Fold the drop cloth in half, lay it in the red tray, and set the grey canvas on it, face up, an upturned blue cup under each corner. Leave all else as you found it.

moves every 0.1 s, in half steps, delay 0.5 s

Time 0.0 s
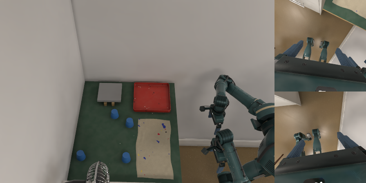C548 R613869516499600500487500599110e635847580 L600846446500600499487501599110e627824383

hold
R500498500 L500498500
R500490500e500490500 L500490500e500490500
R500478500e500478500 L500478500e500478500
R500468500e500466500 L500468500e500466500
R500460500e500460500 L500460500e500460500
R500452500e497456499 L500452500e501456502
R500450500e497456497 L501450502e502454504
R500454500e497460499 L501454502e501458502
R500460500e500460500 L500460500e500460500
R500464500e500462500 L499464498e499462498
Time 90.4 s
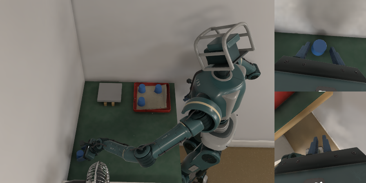C548 R586913602454586521542500591016e682843600 L423894481434574512519501598067e513816436

L500500500500500500497
hold
L500500500500500500497
hold
L500500500500500500497
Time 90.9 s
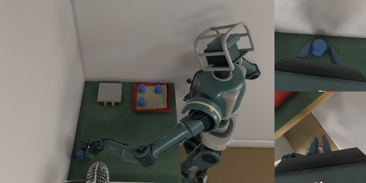C548 R586913602454586521542500591016e682843600 L423894481434574512519501598058e513816436

hold
L500500500500500500497
hold
L500500500500500500497
hold
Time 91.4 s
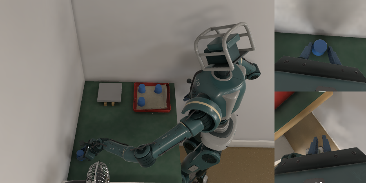C548 R586913602454586521542500591016e682843600 L423894481434574512519501598052e513816436

L500500500500500500497
L500500500500500500497
L500500500500500500497
L500500500500500500497
L500500500500500500497
L500500500500500500497
L500498500500500500497
L500494500500500500497
L498486501500502500497
L498478501e500482494
L500472500500502500500
L500464500500504500500
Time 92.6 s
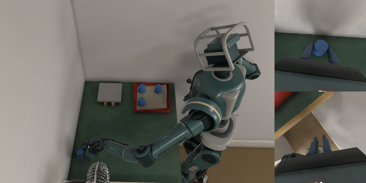C548 R586913602454586521542500591016e682843600 L423894481434574512519501598046e513816436

L500462500500506500500
L501464502500506500500
L503470503500506500500
L513472512500508500500
L526476522500510500500
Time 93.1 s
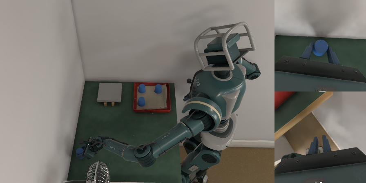C548 R586913602454586521542500591016e682842600 L423888482434574513520501598046e513813434

L543478537500512500500
L554480549500512500500
L565484560502512499500
L571490564502512499500e504494494
L570494560500512500500
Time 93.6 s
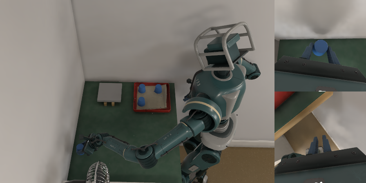C548 R586913602454586521542500591016e682842600 L425879483435574517527501596046e515809430

L567496559500514500500
L563500554499514498500
L560500553500514500500
L558500552500514500500
L558498552500514500500
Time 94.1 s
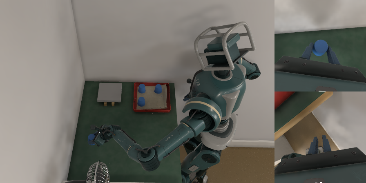C548 R586913602454586521542500591016e682842600 L441875498437574525537501593046e517807426

L560498551500516500500
L560500551500516500500e491504515
L560502551500514500500
L557502550500514500497
L560502551501514497497
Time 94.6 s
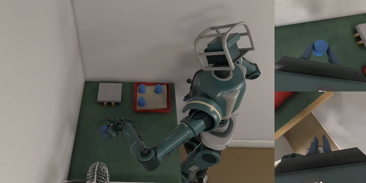C548 R586913602454586521542500591016e682842599 L458875512441574532548501587046e517809427

L559500550499514498500
L560500551500514500500
L560500551500516500497e485512532
L559500550500514500497
L562500551500514500500
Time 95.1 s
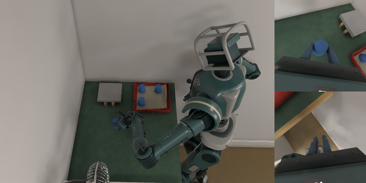C548 R586913602454586521542500591016e682842599 L474875526446574540560501580046e515811431

L562502552500514500497
L559502550500514500497
L559502550500516500497e489514543
L559502550500516500497
L559500550500514500497
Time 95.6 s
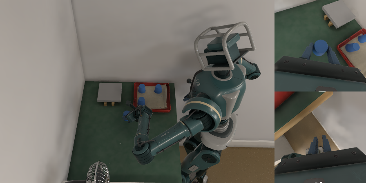C548 R586913602454586521542500591016e682842600 L490875539452574546570501572046e511815439

L559502550500514500497
L557500550500514500497e491516553
L557500550500514500500
L556500548500514500497
L557500546502514499497
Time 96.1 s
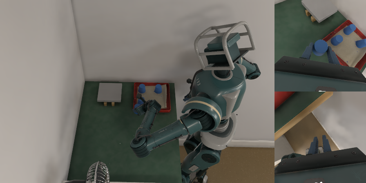C548 R586913602454586521542500591016e682842599 L506875553458574552579501561046e509820450

L558506548502512499497e504516559
L562512551500510500500
L557522550500510500497
L552530544499508498497
L538532530500506500500
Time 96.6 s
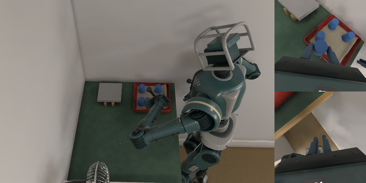C548 R586913602454586521542500591016e682842600 L521875566465574557586501551046e507826465

L525532518500506500497
L510534509
L503534503e507510501
L499532498
L501528497
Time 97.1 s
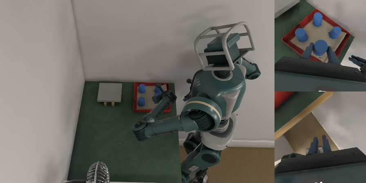C548 R586913602454586521542500591016e682842600 L536881578471574560590501543046e511832480

L502522499
L500516500
L498508501
hold
hold
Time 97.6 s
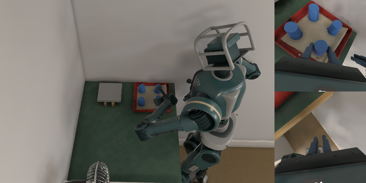C548 R586913602454586521542500591016e682842599 L539889580472574561591501541046e514836483

L500502500
L500502500500500500516
hold
hold
hold
hold
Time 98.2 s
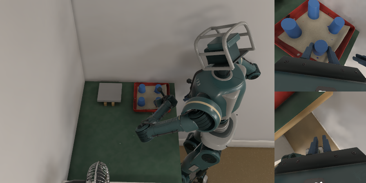C548 R586913602454586521542500591016e682842599 L539892580472574561591501541046e515838482

hold
L502492499
L502486499
L503478497
L502470495
L503462492e487480501
L503458490
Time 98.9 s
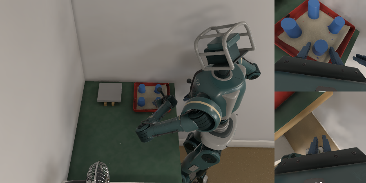C548 R586913602454586521542500591016e682842599 L539892580472574561591501541062e515838482

L504456488500502500500
L500452483501504502503
L487448468502506506500
L473444459501510508497
L461456462502514510500e472448442
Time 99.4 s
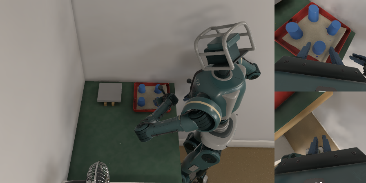C548 R586913602454586521542500591016e682842599 L539886579472574561591501541062e513835482

L452468476505518513497
L444480499504520516497
L437484521506524519497
L435490531506526521497
L433494531506526521497
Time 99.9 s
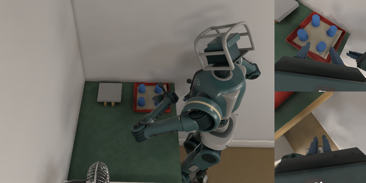C548 R586913602454586521542500591016e682842599 L537872572472573563593504537061e508828475

L436496524505524524497e493468492
L441500515505522524497
L444500512505522524497
L445502509506522526497
L447504508506522526496
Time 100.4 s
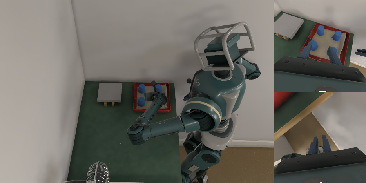C548 R586913602454586521542500591016e682842600 L522867573475565572597517518054e504817465

L448504506506522526497
L450502503506522526500
L450504499505522524500
L449502497506520526500
L450502494505518528500
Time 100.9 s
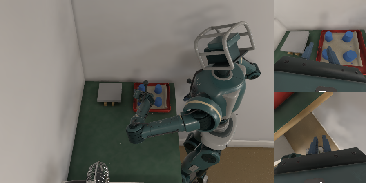C548 R586913602454586521542500591016e682842599 L506866577478556580592538499046e503811463

L451504492505518528503
L451502492504520526497
L452502494504520526500
L454500493505518528500
L458502491505518528500
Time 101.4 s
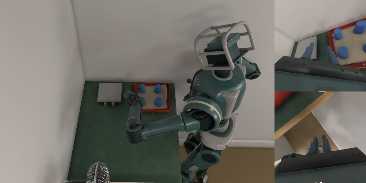C548 R586913602454586521542500591016e682842599 L492867578483547587579559484043e503810461

L458500491505518528500
L460502492505518528500
L461502490505518528500
L462502487505518528503
L464502486504516526500
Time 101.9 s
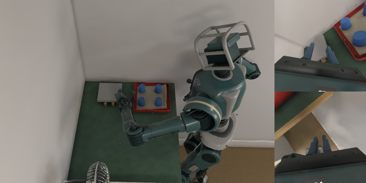C548 R586913602454586521542500591016e682842599 L480868576488539591557578474040e504813460

L469502487503514524497
L472502485503514523500
L477502486504512520500
L480500489503510518500
L484500492502508514500
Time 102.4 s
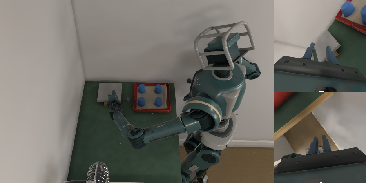C548 R586913602454586521542500591016e682842599 L469868573494533594530591470043e505819461

L486500493503508512500
L491502495501506508503
L494502496502504506500
hold
L500502500500500500497
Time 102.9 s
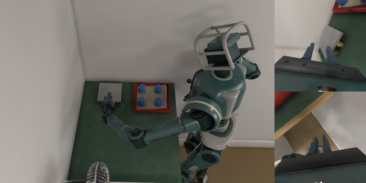C548 R586913602454586521542500591016e682842599 L462869569500529596508595471040e506822464

hold
hold
hold
hold
R500504500e501506502 L497504499e499508498
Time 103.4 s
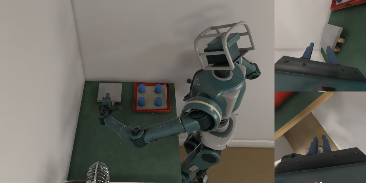C548 R586913602454586521542500591016e682842599 L459869568502528596499596472043e507824465

R500518500e501520502 L497516499500500500503e499520498
R500534500e500536500 L500534500e499536498
R500546500e499544498 L500546500500500500497e500544500
R500552500e499546498 L500552500e501548502
R500550500e499546498 L500550500e501548502
R500538500e501542502 L501538502e499542498
R500522500e502530504 L500522500e498528494
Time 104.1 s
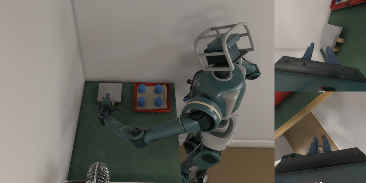C548 R586914602454586521542500591016e682844600 L459871568502528596500596472041e507825465

hold
hold
R500500500
hold
hold
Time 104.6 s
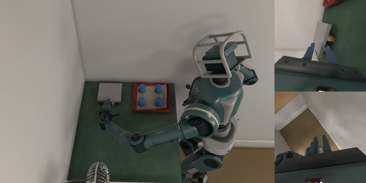C548 R586927602454586521542500591016e682856599 L459883568502528596500596472038e507838466

L500506504
L499510509
L500514515
L497516519
L498516522
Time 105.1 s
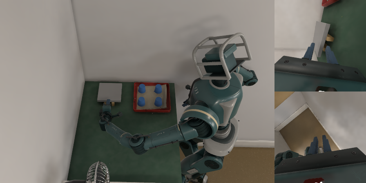C548 R586928602454586521542500591016e682857600 L459884568502528596500596472038e507839465

L499516524
L500512526
L500508528
L500506528
L499506529
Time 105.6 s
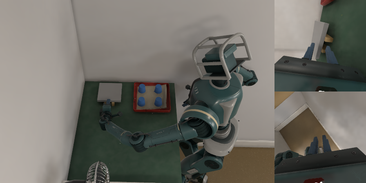C548 R586928602454586521542500591016e682857600 L459887571502528596500596472038e507841469

L499504530
L501504530
L502502521
L502502514
hold
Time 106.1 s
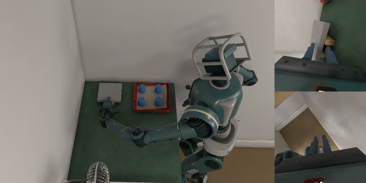C548 R586928602454586521542500591016e682857600 L459890579503528596500596472038e508843478

L499500503
hold
hold
L501500502500500500494
hold
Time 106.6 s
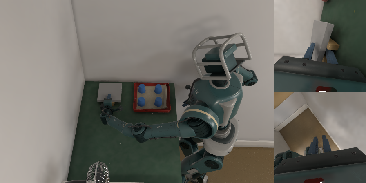C548 R586928602454586521542500591016e682857600 L459890585502528596500596472038e509843486

hold
hold
hold
L500500500500500500494
hold
L500500500500500500494
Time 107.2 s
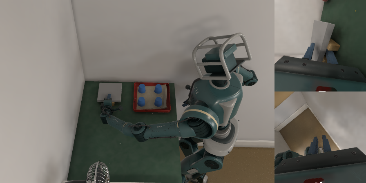C548 R586928602454586521542500591016e682857600 L459890585502528596500596472038e509843486

hold
hold
hold
L502506499496500502494
hold
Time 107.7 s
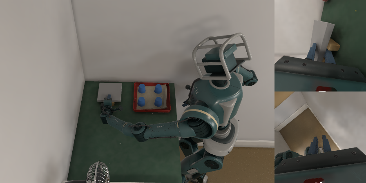C548 R586928602454586521542500591016e682857600 L459890585502528596500596472027e509843486

L500508500496500500500
hold
hold
L500504500496500500500
L500502500498500501500
